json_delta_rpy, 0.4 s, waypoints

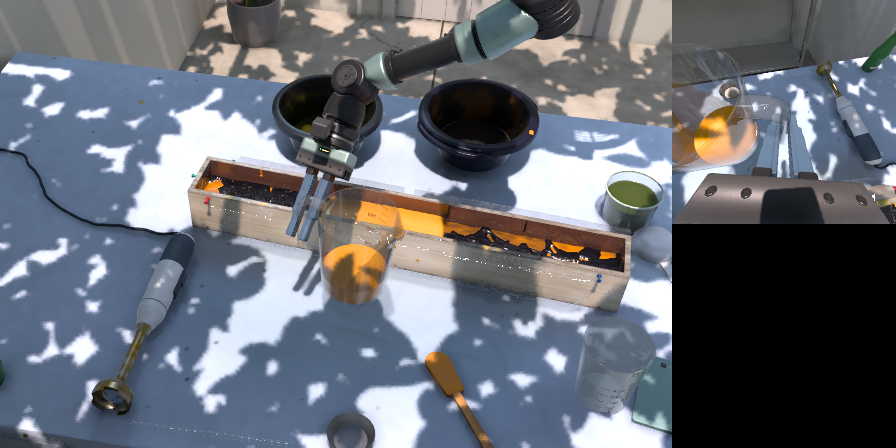R 564 -273 196, 71 -23 -67, -32 -95 -2, 10. Camera 1489 -66 1143, -70 -11 -70, -17 98 1

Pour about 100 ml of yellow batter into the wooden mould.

{"arm": {"position": {"x": 40.1, "y": -2.6, "z": -7.8}, "rotation": {"roll": 1.2, "pitch": -0.3, "yaw": -2.9}, "grip": 0.00}}
